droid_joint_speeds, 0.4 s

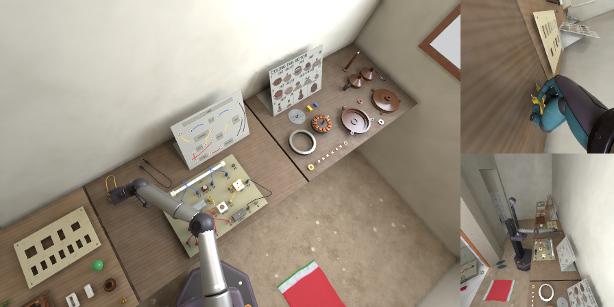R joints 4 83 63 48 -26 42 -103, 717 329 18, 47 17 -86, -34 94 0, 1, tips 18 35 106, 18 57 108, 6 45 66, -10 42 58, -22 41 53. Torso joints 643. Base. Camera 276 1 1323, 35 -21 -91, -31 -95 9

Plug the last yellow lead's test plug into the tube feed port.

[0.25, -0.18, -0.06, 0.63, -0.01, -0.32, 0.14, 1.00, 0.000, 0.000, 0.000, 0.000, 0.000, 0.000, 0.000, -0.001, -0.003, 0.000, 0.000, 0.000, 0.000, 0.000, 0.000, 0.000, 0.000, 0.000, 0.000]
